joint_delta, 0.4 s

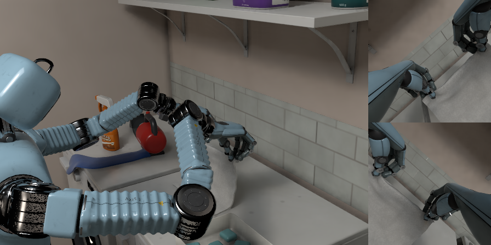R joints 79 36 -41 97 33 -86 52, 679 -10 161, 10 1 -100, 99 12 10, 0, tips 16 78 127, 25 94 128, 7 95 128, -11 91 122, -27 93 106. L joints 64 52 -26 102 43 -79 37, 681 162 157, 9 -1 -100, -99 13 -9, 1, tips 16 -76 126, 25 -93 127, 7 -94 127, -11 -90 122, -27 -93 106. Torso joints 302. Camera 22 -982 695, 43 84 -34, 88 -47 -6

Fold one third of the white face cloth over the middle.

R492481479413481582477500t501508497i499496499m500497499r500500500l500500500 L500465477420472562471499t500494499i499503499m500501500r500499500l500500500 T502
